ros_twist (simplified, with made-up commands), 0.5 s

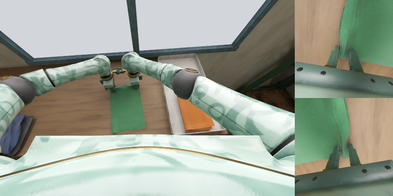R 489 73 794, -1 0 -100, 99 15 -1, 23. L 471 212 794, -1 1 -100, -99 -16 1, 25. Base. Head 0 64. Camera 116 0 1385, 44 0 -90, 0 -100 0

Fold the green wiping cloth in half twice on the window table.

right_twist: {linear: {x: -0.014, y: -0.002, z: 0.000}, angular: {x: 0.00, y: 0.01, z: 0.00}}
right_gripper: {position: 0.014}
left_twist: {linear: {x: -0.014, y: -0.001, z: 0.000}, angular: {x: 0.00, y: 0.00, z: 0.00}}
left_gripper: {position: 0.013}
cmd_vel: {linear: {x: 0.000, y: 0.000}, angular: {z: 0.000}}
head: {pan: 0.00, tilt: 0.00}
